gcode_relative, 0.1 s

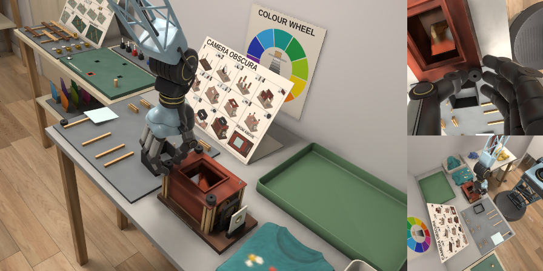R 561 -219 147, 0 0 -100, -93 36 0, 23, tips 0 -24 176, 30 21 178, 0 23 178, -30 22 178. Camera 55 -749 768, 62 52 -59, 69 -72 10

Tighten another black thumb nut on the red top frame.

G91 G1 X0.3 Y0.2 Z-0.5 A0.0 B0.0 C-10.8 S22.5
M100 (index) 0.0 -0.5 -1.0
M100 (ring) 0.0 1.3 -0.5
